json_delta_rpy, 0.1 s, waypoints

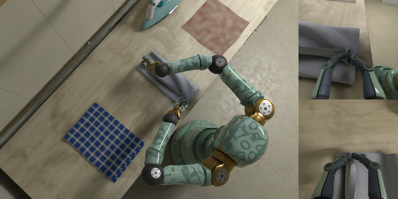R 628 -35 30, 72 1 -69, 1 -100 0, 0, tips 0 0 95, 0 10 94. L 343 -27 29, 5 -83 -56, -100 -6 0, 0, tips 0 2 97, 0 -8 98. Camera 324 270 1110, 14 -17 -98, -77 -63 0

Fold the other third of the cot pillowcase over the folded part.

{"right": {"position": {"x": -0.2, "y": 5.5, "z": -7.7}, "rotation": {"roll": -0.4, "pitch": 0.4, "yaw": 0.0}, "grip": 0.53, "thumb": {"thumb_x": 0.0, "thumb_y": -28.9, "thumb_z": 0.9}, "index": {"index_x": 0.0, "index_y": 18.0, "index_z": 2.9}}, "left": {"position": {"x": -0.2, "y": 5.6, "z": -8.7}, "grip": 0.31, "thumb": {"thumb_x": 0.0, "thumb_y": 17.3, "thumb_z": -0.6}, "index": {"index_x": 0.0, "index_y": -11.8, "index_z": -1.3}}}
